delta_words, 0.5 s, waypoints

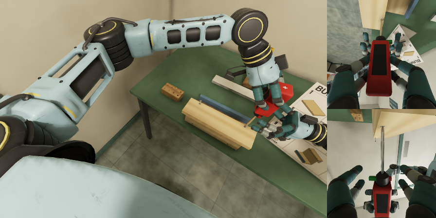R 315 404 248, -90 0 43, -43 0 -90, 79, tips 18 -48 131, 19 47 131, -19 48 131, -19 -48 131. L 310 325 252, 61 73 -31, 43 2 90, 34, tips 19 22 129, 19 -29 131, -19 -28 131, -19 23 130. Base. Head 27 56. Camera 676, 0 83 55, 100 0 0

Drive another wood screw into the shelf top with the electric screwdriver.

R right 0 open 1t500500500i500500500m500500500r500500500 L right 2 down 8 near 1 tipaway 0 close 15t500464480i499555463m500552465r500450463 B500500500
